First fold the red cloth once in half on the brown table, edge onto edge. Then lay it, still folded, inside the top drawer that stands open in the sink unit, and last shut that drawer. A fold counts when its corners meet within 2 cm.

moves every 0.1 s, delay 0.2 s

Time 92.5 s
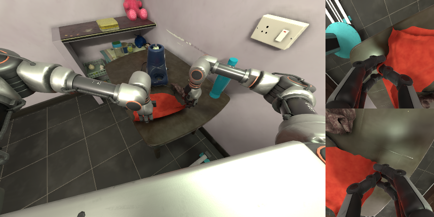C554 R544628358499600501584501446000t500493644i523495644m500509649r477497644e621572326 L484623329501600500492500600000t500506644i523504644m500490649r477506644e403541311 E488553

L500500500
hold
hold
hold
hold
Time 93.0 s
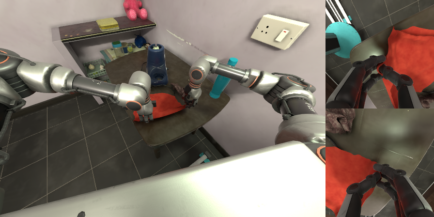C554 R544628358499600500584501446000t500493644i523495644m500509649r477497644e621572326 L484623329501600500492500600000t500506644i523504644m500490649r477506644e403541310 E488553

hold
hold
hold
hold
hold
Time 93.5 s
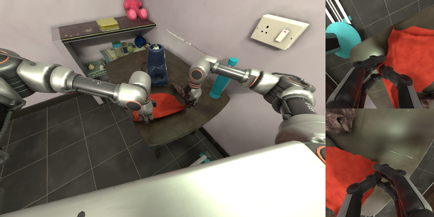C554 R544628358499600500584501446000t500493644i523495644m500509649r477497644e621572326 L484623329501600500492500600000t500506643i523504644m500490649r477506644e403541310 E488553

hold
hold
hold
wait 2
R495495507500502500500 L500498503500499500500
R490490515500505500500 L499495507500497500500
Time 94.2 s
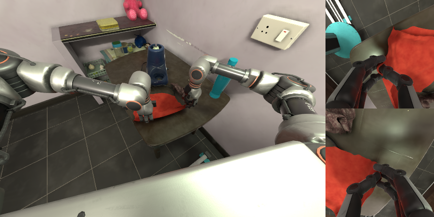C554 R544628358499600500584501446000t500493644i523495644m500509649r477497644e621572326 L484623329501600500492500600000t500506644i523504644m500490649r477506644e403541310 E488553

R486486521500508499500 L498493511500495500500
R484484525500509499500 L498491513500495500500
R482483527500510500500 L499490514500494500500
R480485529501511500500 L499491515500493500500
R479490529501512500500 L499491516500493500500
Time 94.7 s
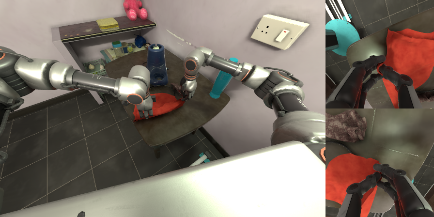C554 R536620369500600500576500435000t500493644i523495644m500509649r477497644e611570333 L483619335501600500483500599000t500506643i523504644m500490649r477506644e403539310 E488553

R477496529501512500500 L498491517500493500500
R476503528501512500500 L498492518500493500500
R476509526501512500500 L499493518501493500500e507494502
R477514523501512500500 L499495518501493500500
R479517520501511500500 L498496517500493500500
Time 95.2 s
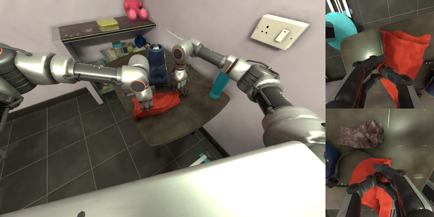C554 R525619383500600500561500421000t500493644i523495644m500509649r477497644e597569339 L482615344501600500471500596000t500506644i523504644m500490649r477506644e404538311 E488553

R481518516501510501500 L498497515500494500500
R483519512501508500500 L498498513501495500500
R486517509501507500500 L499499510501496500500
R489514507501505500500 L499500508500497500500
R494508504501503500500 L499500504
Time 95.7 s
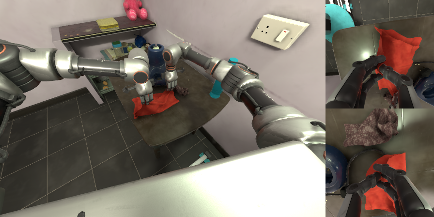C554 R514629393500600500544500410000t500493644i523495644m500509649r477497644e580572343 L481613352501600500460500592000t500506644i523504644m500490649r477506644e407537312 E488553

hold
hold
hold
hold
hold
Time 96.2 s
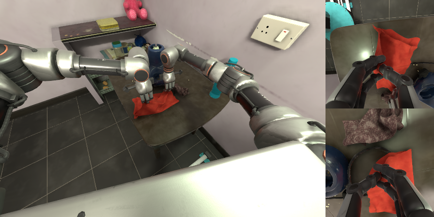C554 R512631394500600501542501409000t500493644i523495644m500509649r477497644e578573343 L481613353501600500459500591000t500506644i523504644m500490649r477506644e407537312 E488553

hold
hold
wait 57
R499503502500502500500 L499499502500499500500
R497507503500504500500 L498499503
R495511504500506500500 L497498504500499500500
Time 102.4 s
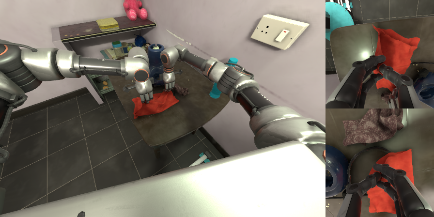C554 R512631394500600501541501409000t500493644i523495644m500509649r477497644e578573343 L481613353501600500459500591000t500506644i523504644m500490649r477506644e407537312 E488553

R495514506500508500500 L496497505500498500500
R495515506500509501500 L495497506500498500500
R495515505500509501500 L494497507500498500500
R496513505500507500500 L494498507500497500500
R497511504501504500500 L494498507500497500500
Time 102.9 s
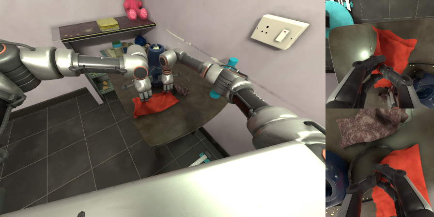C554 R510637396500600500530500405000t500493644i523495644m500509649r477497644e574575343 L479612356501600500456500590000t500506644i523504644m500490649r477506644e407537312 E488553

R498508502501503500500 L495498506500498500500
R499506501500502500500 L496499505500498500500
L494501507500496500500
L490503511500494500500
L486505516500491500500e500499500
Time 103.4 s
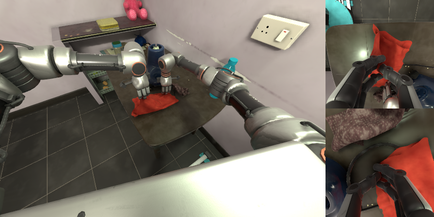C554 R508642398500600500522500402000t500493644i523495644m500509649r477497644e570577342 L476611360501600500451500587000t500506644i523504644m500490649r477506644e406537311 E488553

L484507519500489500500e500501500
L484509520501488500500
L483513519500488501500
L484518517500487501500
L486521515500487500500
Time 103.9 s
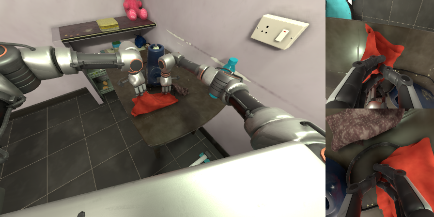C554 R508642398500600500522500402000t500493644i523495644m500509649r477497644e570577342 L468615369501600500436500577000t500506644i523504644m500490649r477506644e406540312 E488553

L488523514501488500500
L489524512501488500500
L491522510501489500500
L492520508500491500500
L494517506500493500500e503507501
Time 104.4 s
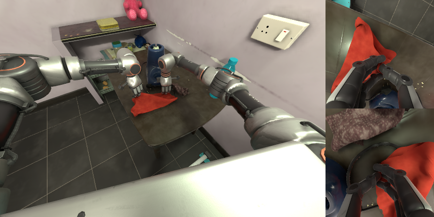C554 R508642398500600500522500402000t500493644i523495644m500509649r477497644e570577342 L461627376500600500420500559000t500506643i523504644m500490649r477506644e407548313 E488553

L495513505501494500500
L497507503
hold
hold
hold
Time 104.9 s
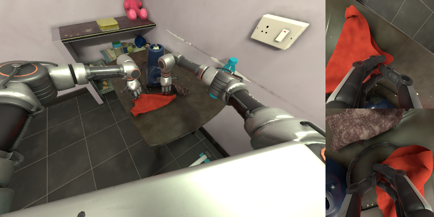C554 R508642398500600500522500402000t500493644i523495644m500509649r477497644e570577342 L458633379500600500414500551000t500506643i523504644m500490649r477506644e408551313 E488553

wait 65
L499502501499499500500
R500500500 L498505502
L497508503500498500500
R500499500 L496510504
R500498500 L495510505500498500500
